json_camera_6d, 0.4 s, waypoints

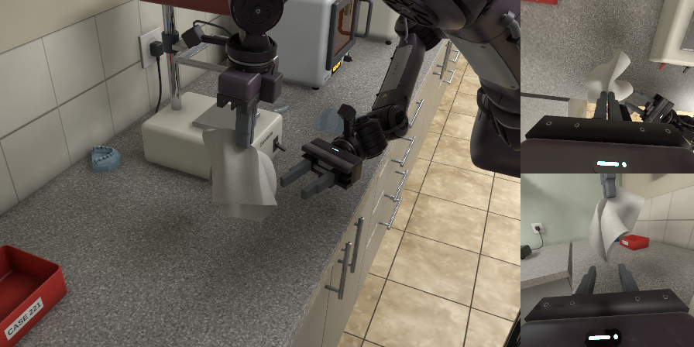R 65 22 908, -72 44 -54, -70 -42 58, 41. L -23 -55 778, -8 80 59, 39 -52 76, 2. Camera 647, 2 -82 -57
{"right": {"position": [0.065, 0.022, 0.908], "rotation": [-0.036, -0.794, -0.607, -0.696, -0.416, 0.585], "gripper": 0.041}, "left": {"position": [-0.023, -0.055, 0.778], "rotation": [-0.917, -0.291, 0.274, 0.392, -0.518, 0.760], "gripper": 0.002}}

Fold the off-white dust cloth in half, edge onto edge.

{"right": {"position": [0.035, 0.041, 0.884], "rotation": [-0.036, -0.793, -0.608, -0.696, -0.417, 0.585], "gripper": 0.032}, "left": {"position": [-0.024, -0.054, 0.778], "rotation": [-0.917, -0.291, 0.274, 0.392, -0.519, 0.760], "gripper": 0.001}}
